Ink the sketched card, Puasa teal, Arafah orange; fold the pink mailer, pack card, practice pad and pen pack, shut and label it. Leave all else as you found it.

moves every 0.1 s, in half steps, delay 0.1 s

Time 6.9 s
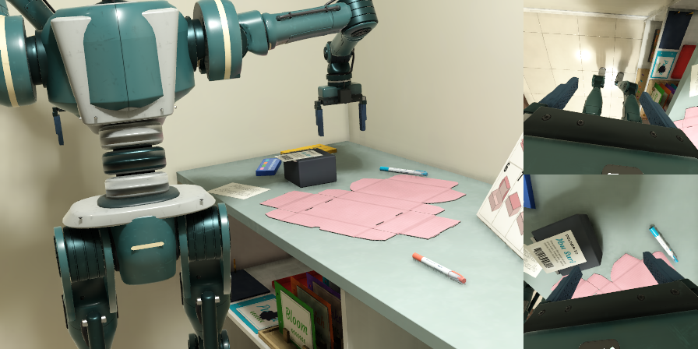C515 R541607740500600500597500526110e547525669 L377591696501600500596499526110e341477666

hold
hold
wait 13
R516498496501494499460
R534494492501488499460
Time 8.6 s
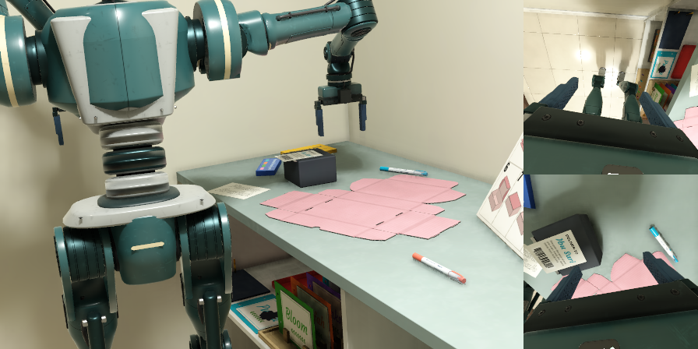C515 R543607740500600501596500528107e547524669 L377591696501600500596499526110e341477666

R554488490501484499460
R570486486502478496460
R575486483503476494460
R575486483502476496460
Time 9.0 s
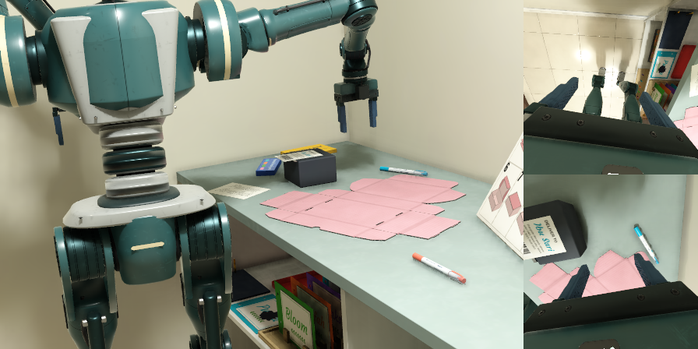C515 R557604737503600502591497542071e546518667 L377591696501600500596499526110e341477666

R575488483502476496460
R578490484502476496466
R577490485503476494500
R575490483503474494500
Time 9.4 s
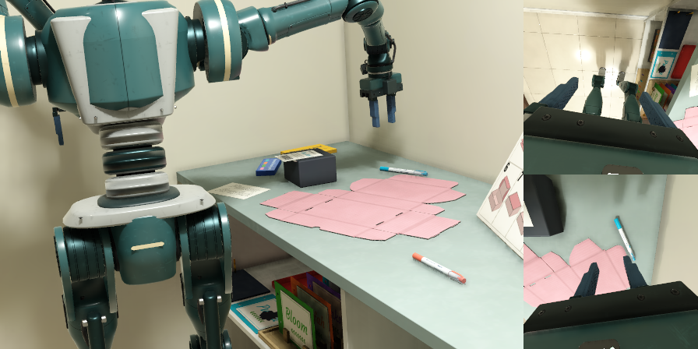C515 R573602733505600505581493558035e546517666 L377591696501600500596499526110e341477666

R575488483502474496500
R571490485503476497500
R560492487503482497500
R541494491500486497500
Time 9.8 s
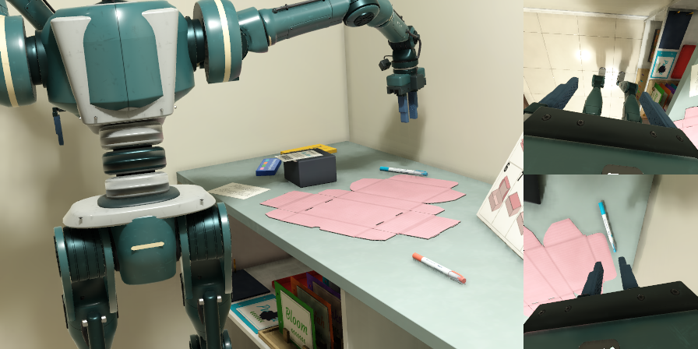C515 R588600730506600508570490571028e547520665 L377591696501600500596499526110e341477666

R521496493
hold
hold
R500500500
hold
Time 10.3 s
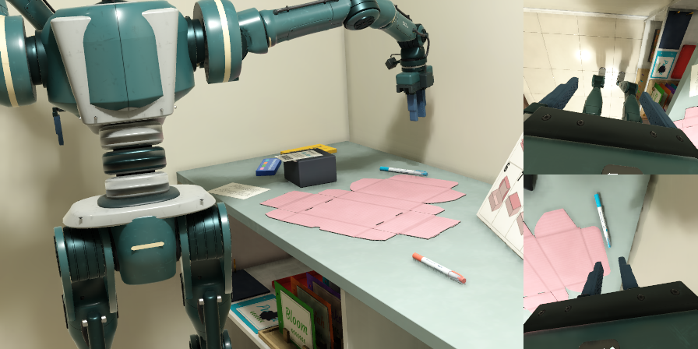C515 R591599729507600507568490573028e547521666 L377591696501600500596499526110e341477666

R500508500e499504501 L500508500e500508500
R500522500e499516501 L500522500e500522500
R500536500e500532500 L500534500e500536500
R501544501e501542499 L500546500e503542503
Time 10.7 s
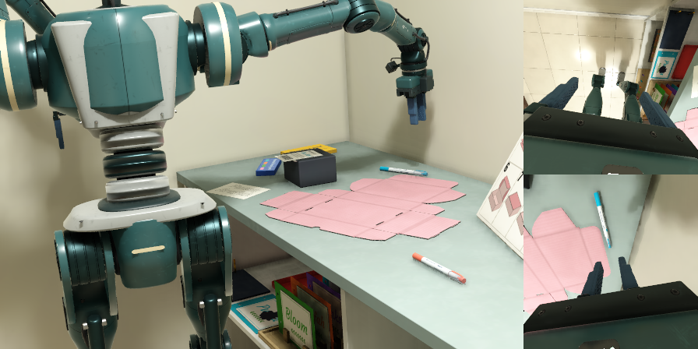C515 R591604729507599507568490573028e547525666 L377596696501600500596499526110e341481667

R500552500e500546500 L500552500e504546507
R500546500e500542500 L500546500e503542503
R499544501e500542500 L500542500e501542501
R500536500e500538497 L500536500e499538499
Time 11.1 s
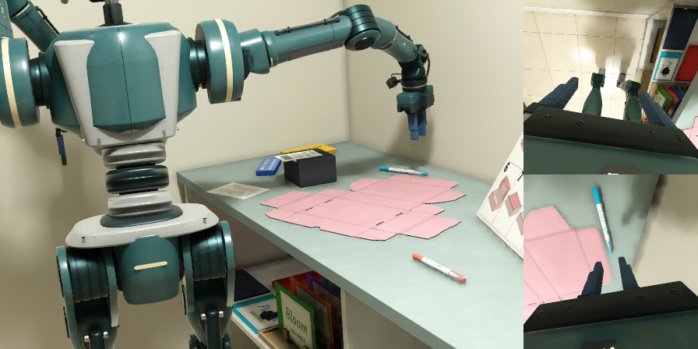C515 R591614729507599507568490573028e547535666 L377606696501600500597499526110e342491668

R500536500e500536497 L500536500e499538499
R500538500e500538500 L500538500e500538500
R500538500e500538500 L500538500e500538500
R501536501e500536500 L500536500e499538499
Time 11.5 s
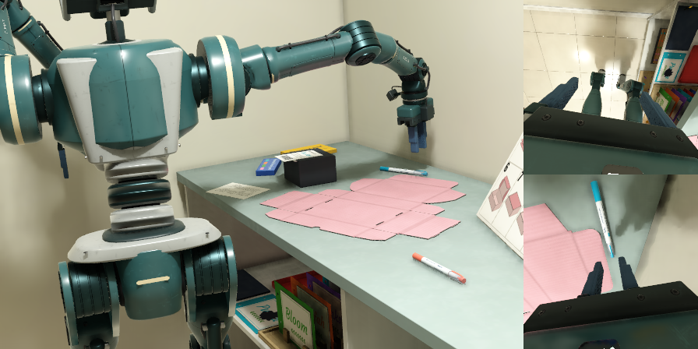C515 R591623729507600507568490573028e547543666 L377615696501600500596499526110e342499668

R500536500e500536500 L500536500e499538499
R500532500e500534497 L500532500e497536494
R500520500e500524497 L500520500e495526491
Re500510497
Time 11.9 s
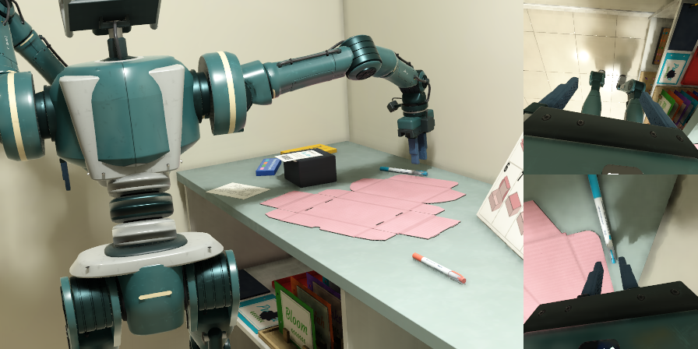C515 R591629729507599507568490573028e547550666 L377621696501600500596499526110e341507666

L500500500
hold
hold
hold
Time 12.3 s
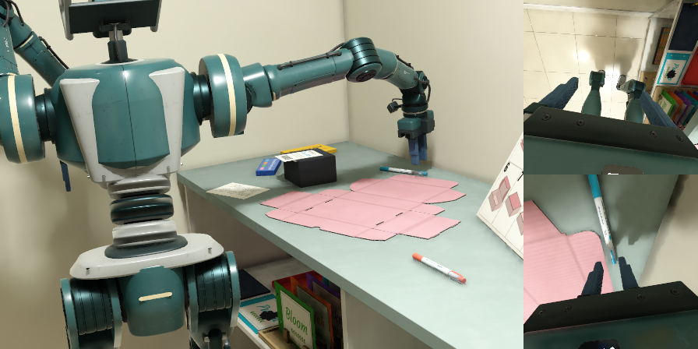C515 R591629729507599507568490573028e547550666 L377621696501600500596499526110e341507667

R501504501500500500491
R503508503
R507512504499500501500
R508514506497500503500
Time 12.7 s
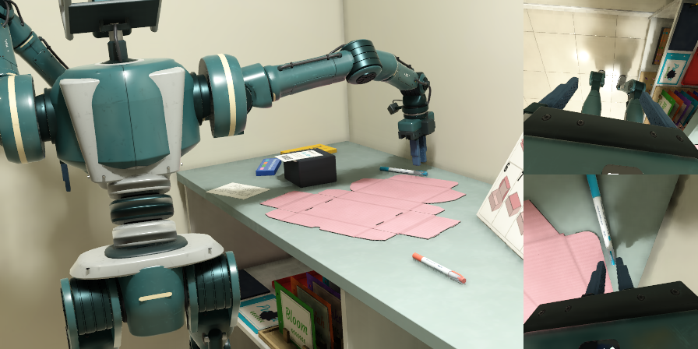C515 R592631729506600507568491573019e547553667 L377621696501600500596499526110e341507667

R507518504
R507518502499498501500
R504516502
R501514501
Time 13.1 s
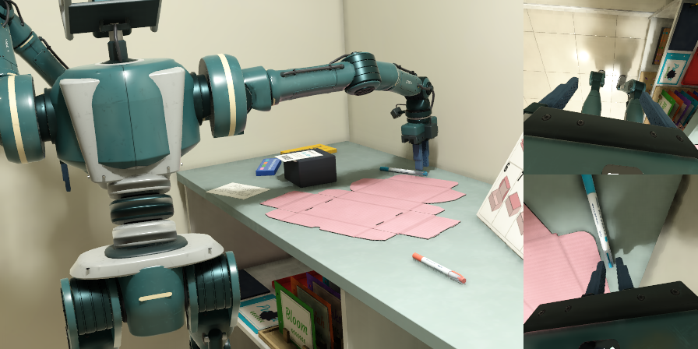C515 R593634730505600506567493574019e547560669 L377621696501600500596499526110e341507667

R500512500
R501510499
R500512500
R500512500
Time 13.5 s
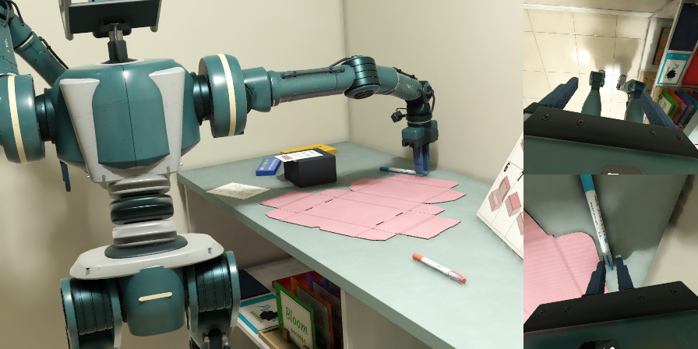C515 R593637730505600506567492574019e547561669 L377621696501600500596499526110e341507667

R499510501
R500506503
R500504503
hold
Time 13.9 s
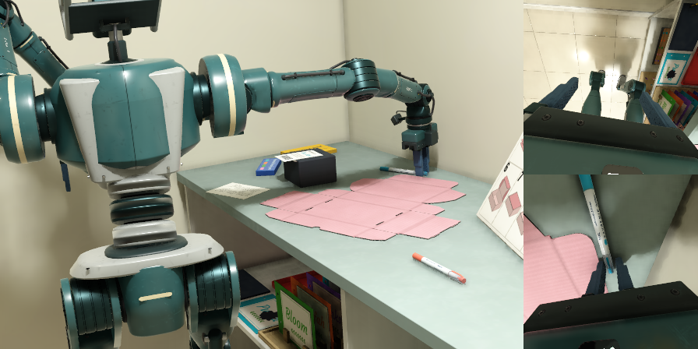C515 R593638730505600506567493574019e547563669 L377621696501600500596499526110e341507667

R501504501
hold
hold
R500504500500500500480
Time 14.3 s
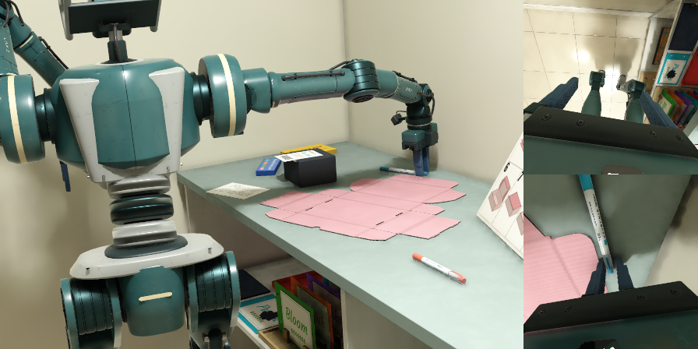C515 R593638730505600506567493574020e547563670 L377621696501600500596499526110e341507667

hold
hold
hold
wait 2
R500490500
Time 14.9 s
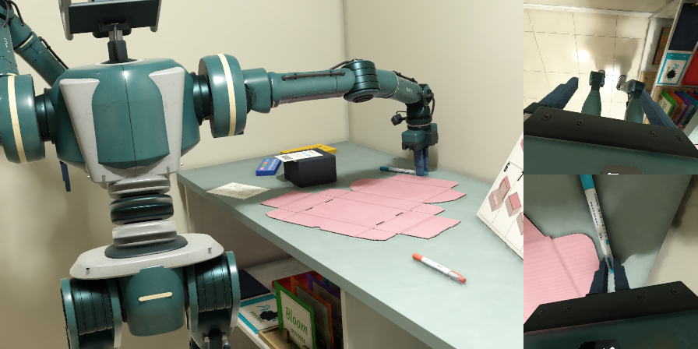C515 R593638730505600506567493574011e547563670 L377621696501600500596499526110e341507667

R499476499
R497460494
R492450491
R488446487
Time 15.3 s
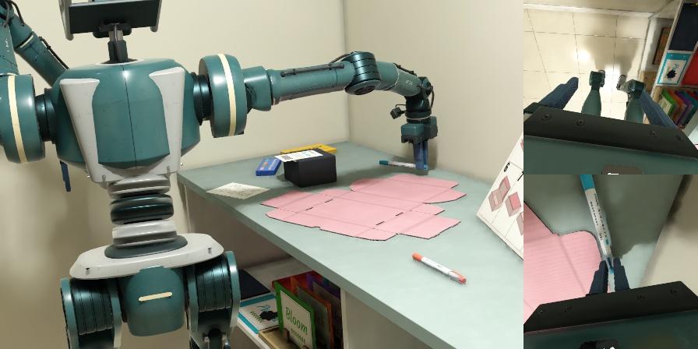C515 R592631729505600506567492574011e547555667 L377621696501600500596499526110e341507667

R483446483
R477448475
R471450467
R464458460
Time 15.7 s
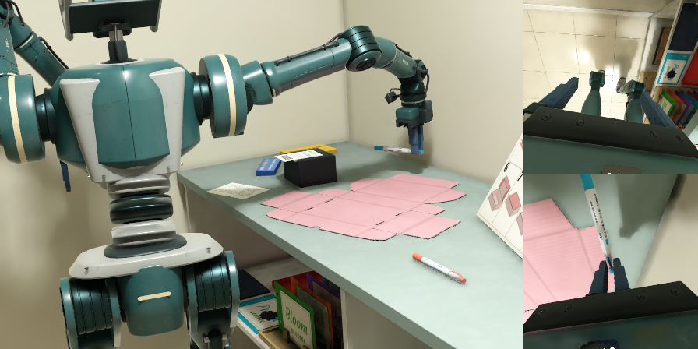C515 R587619724505600506567492574011e546540661 L377621696501600500596499526110e341507667

R459464454
R456466451
R450466451e473438454
R443470455501500504500e471444455
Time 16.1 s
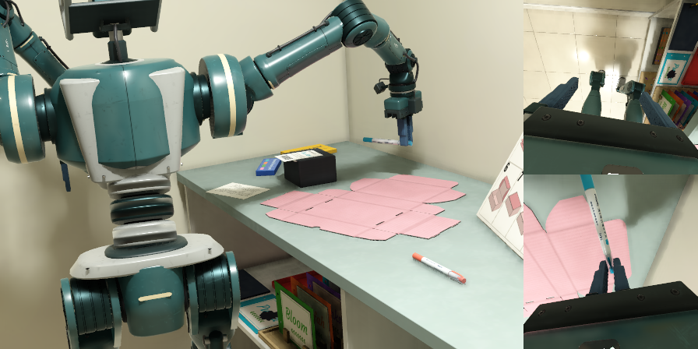C515 R578611713505600506567492574011e541525650 L377621696501600500596499526110e341507667

R439472462503500506500
R436476470505498509500
R428480477505496511500
R425484485507496513500
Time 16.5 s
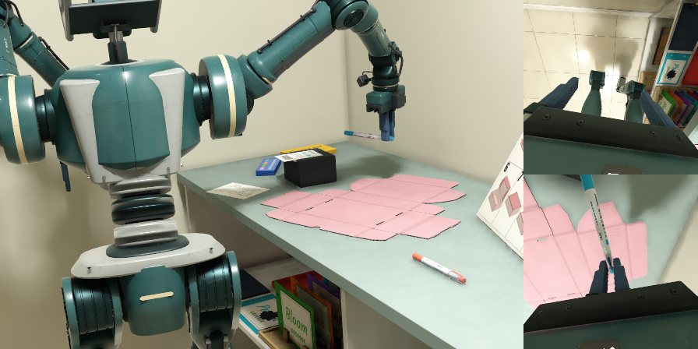C515 R563606706499600510567493574011e536517640 L377621696501600500596499526110e341507666

R422488491507498513500
R421492495510496516500
R419492499511496517500e500512459
R421494504511496517500e507522463
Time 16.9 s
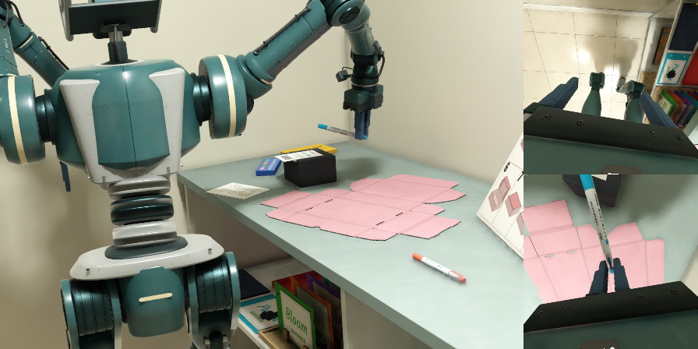C515 R546604705488598516566495575011e534517631 L377621696501600500596499526110e341507666

R419496508511496517500e512532466
R421496509511496517500e512530472
R421496509511496517500e506520480
R421494509511494517500e503514486
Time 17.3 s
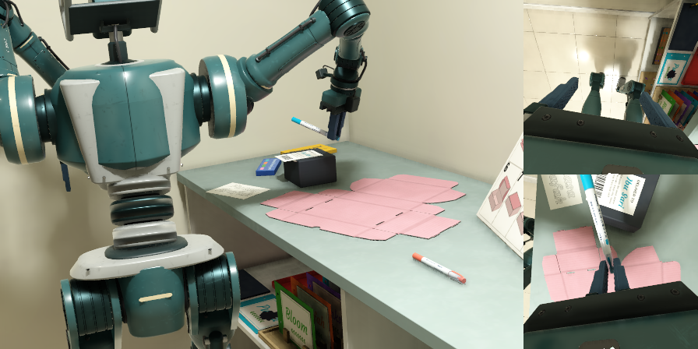C515 R528603707476594524564497577011e536522624 L377621696501600500596499526110e341507666

R421492509511494517500e509526483
R421494509511496517500e516536482
R419496508512496519500
R422496508512496519500
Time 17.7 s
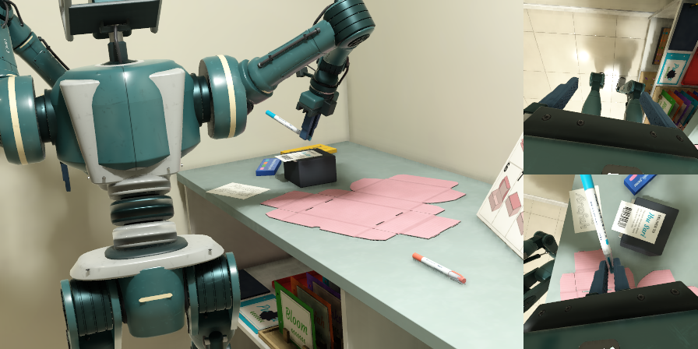C515 R510601709463588531561498579011e538528621 L377621696501600500596499526110e341507666

R422496508511496517500
R419496508511496517500
R419496508511496517500
R422496508511496517500
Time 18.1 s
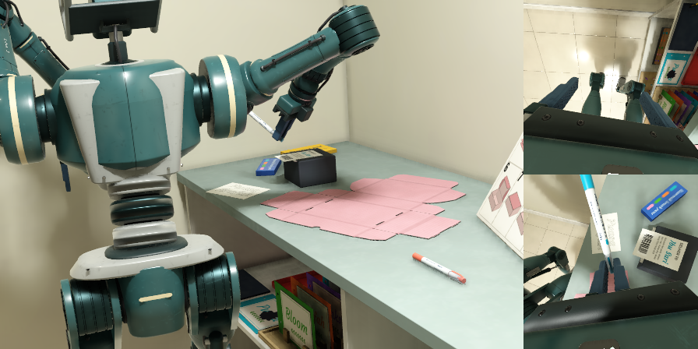C515 R493600710451579536559499581011e541532623 L377621696501600500596499526110e341507666

R425496508512494516500
R438496507510496513500e511506523
R453496506507498510500e507502521
R476498504e503502511
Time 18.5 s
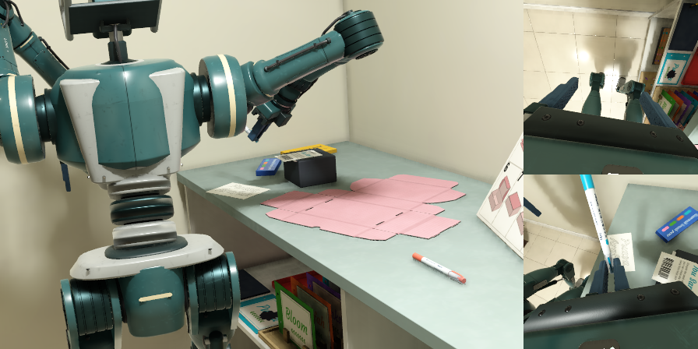C515 R480599712443572540557499582011e543533626 L377621696501600500597499526110e341507666

Re500502503
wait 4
R500500500
R499500501 B500500499
R496500501500498500500 B500500498
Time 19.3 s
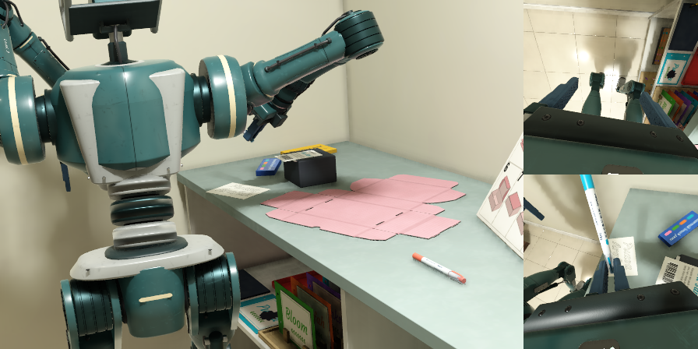C515 R478599712442571541557499582011e543533628 L377621696501600500597499526110e341507666

R496500501 B500500497
R497500503 B500501496
R496500504500498500500 B501501494
R491500505 B501501493
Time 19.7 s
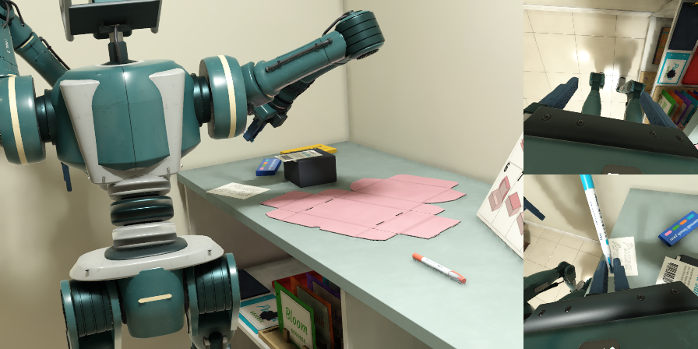C515 R478599712442571541557499582011e543534628 L378621696501600500597499525110e342507667

R491502505500496500500 B501500493
R491500505 B500501492
R490498507501496501500 B501501490
R487500507501496501500 B501501489
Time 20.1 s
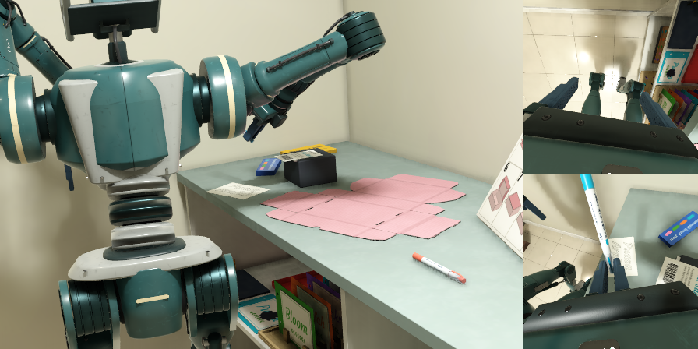C515 R478599712442571541557499582011e544535628 L379621698501600500597499523110e342507670

R488502508500496500500 B501501489
R488500508500494500500 B501501488
R486498508500494500500 B501501487
R484500510500494500500 B501502486
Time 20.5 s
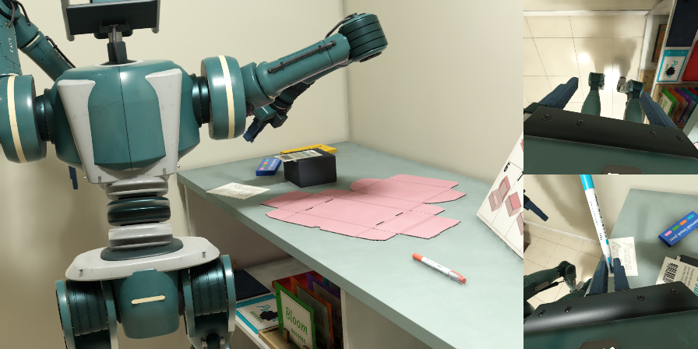C515 R478599712442570540556499583011e545536628 L381621699501600500598499519110e344507673

R483500511500494500500 B501502485
R483500511500494500500 B501502484
R483500511500494500500 B502501483
R481500512500494500500 B502501482
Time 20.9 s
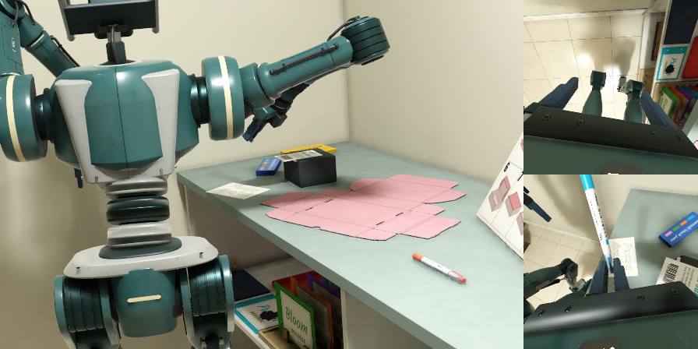C515 R478599712442571540556499583011e547538628 L384621701501600500599499515110e346507677

R480500514500492500500 B501502481
R478500512500492500500 B501502481
R478500512500492500500 B502502481
R480500514500492500500 B502502480
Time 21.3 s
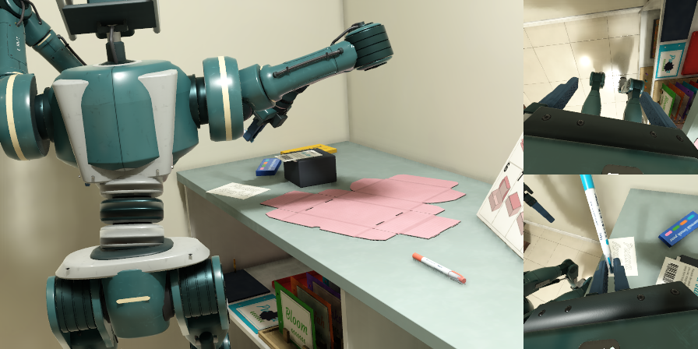C515 R478599712442571540556499583011e548541628 L388621704501600500600499509110e348507682

R478500515500492500500 B502502479
R477500514500492500500 B502502478
R476500515500492500500 B502502478
R476500515500490500500 B501502478
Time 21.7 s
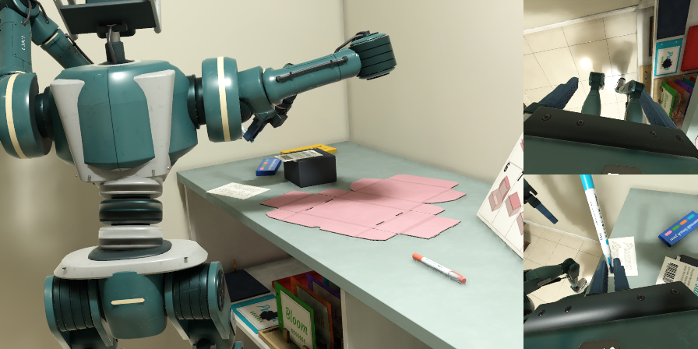C515 R478599712442571540557499582011e550548628 L393621707501600499600499502110e352507687

R476500515501490501500 B501503477
R476500515501492501500 B502503476
R474500516500492500500 B503502476
R474500516500490500500 B502502476
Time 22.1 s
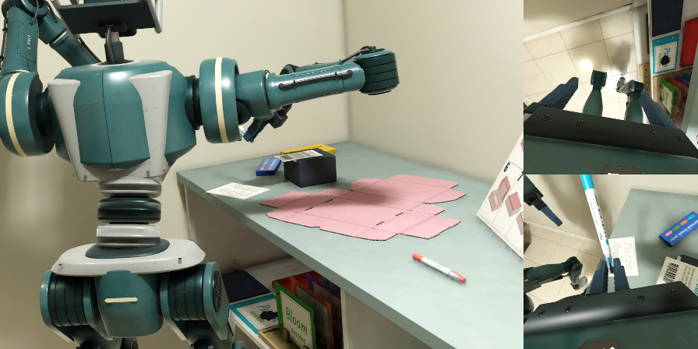C515 R478599712442570541557499582011e551557627 L398621709501600499600499495110e355507692

R474500516500490500500 B502502476
R473498515500490500500 B502503476
R474500516500490500500 B502503475
R473500518500490500500 B502502475
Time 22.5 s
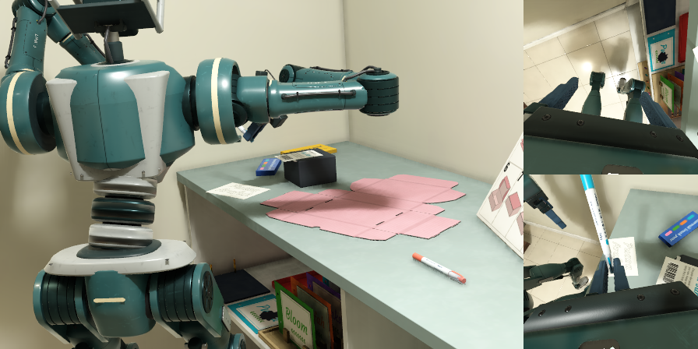C515 R478599712442570540556499583011e551568627 L403621711501600499599499488110e360507698

R474500516500492500500e492554546 B502502475
R474500516500492500500 B502503476
R473500518500490500500 B502503475
R474498516500490500500 B502502475
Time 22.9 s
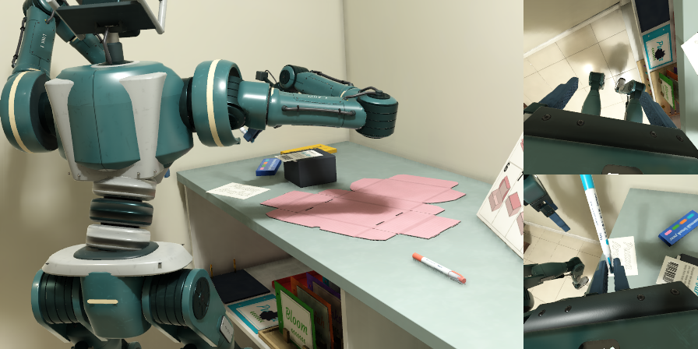C515 R478599712442570541557499582011e548579627 L409621713501600499598499480110e364507703

R474500516500490500500 B502502475
R474500516500490500500 B502502476
R474500516500490500500 B502503477
R476500515500490500500 B502503477
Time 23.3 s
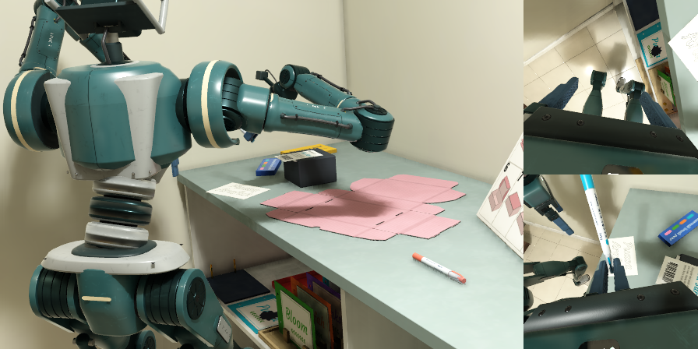C515 R478599712442571540557500582011e546585628 L415621714500600499596499473110e370507707

R474500516500492500500 B502502476
R476500515500492500500 B502502477
R476502515500492500500 B502502477
R476500515500490500500 B502502478
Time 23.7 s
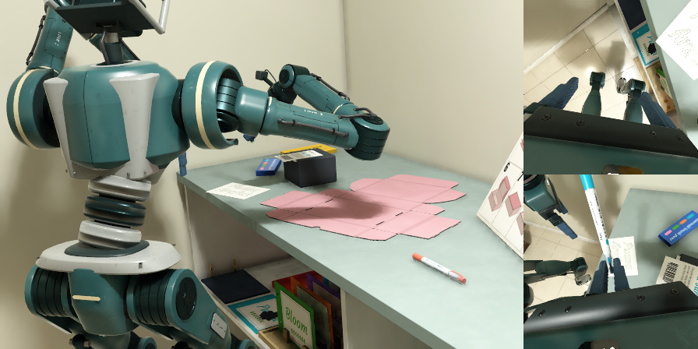C515 R478599712442571540557500582011e543588628 L421621715500600499594499466110e375507711

R477500514500490500500 B502502478
R477500514500492500500 B502502479
R477500514500492500500 B501502479
R480500514501492501500 B501502480
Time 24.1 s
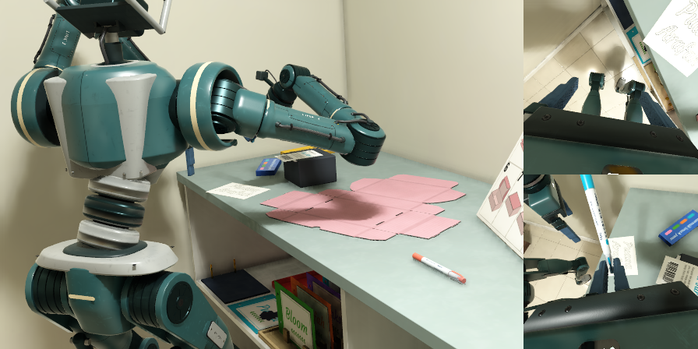C515 R478599712442571540557500582011e541590627 L426621715500600499592499460110e380507715

R480498514501494501500 B502502481
R480500514500494500500 B502502482
R481500512499492499500 B501502482
R481500509500492500500 B501502482
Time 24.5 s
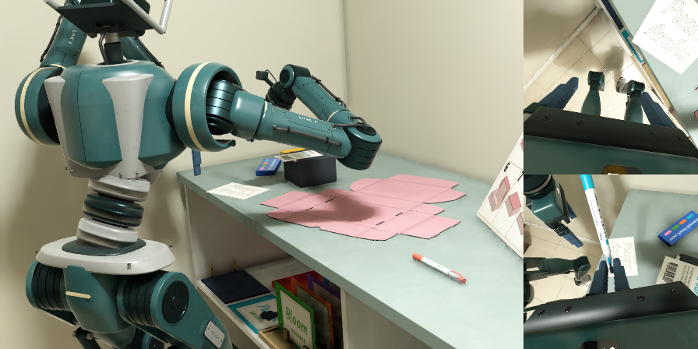C515 R478599712442570541557500582011e539592627 L430621715500600499589499455110e384507717

R481500509500494500500 B501502484
R486500511500494500500 B502502485
R486500511500494500500 B502501485
R484500510500496500500 B501501486
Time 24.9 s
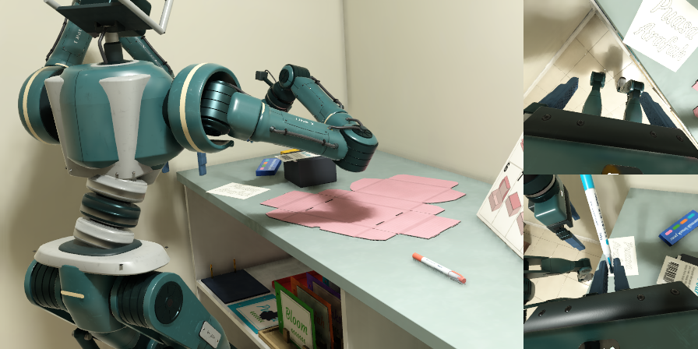C515 R478599712442571540557500582011e537593627 L435621715500600499587499450110e389507719

R486500508501496499500 B501501487
R488498508501496499500 B501501488
R488500508500496500500 B501501489
R490500507501496501500 B500501491
